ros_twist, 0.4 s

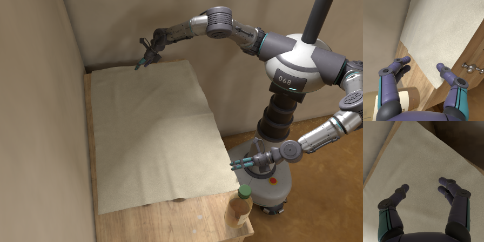R 275 -541 955, 29 -49 -82, -95 -2 -32, 45, tips 0 -28 96, 8 28 97, -8 27 97. L 492 -25 941, 48 -75 -46, -57 13 -81, 40, tips 0 26 96, 8 -25 97, -8 -25 97. Camera 1003 78 1790, -54 -32 -78, -51 86 0

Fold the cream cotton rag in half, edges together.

right_twist: {linear: {x: -0.093, y: 0.044, z: 0.016}, angular: {x: 0.49, y: -0.07, z: -0.46}}
right_gripper: {position: 0.045}
right_thumb: {thumb_x: 0.000, thumb_y: 0.000, thumb_z: 0.000}
right_index: {index_x: 0.000, index_y: 0.000, index_z: 0.000}
right_middle: {middle_x: 0.000, middle_y: 0.000, middle_z: 0.000}
left_twist: {linear: {x: -0.001, y: 0.064, z: 0.005}, angular: {x: 0.33, y: -0.44, z: -0.43}}
left_gripper: {position: 0.040}
left_thumb: {thumb_x: 0.000, thumb_y: 0.000, thumb_z: 0.000}
left_index: {index_x: 0.000, index_y: 0.000, index_z: 0.000}
left_middle: {middle_x: 0.000, middle_y: 0.000, middle_z: 0.000}
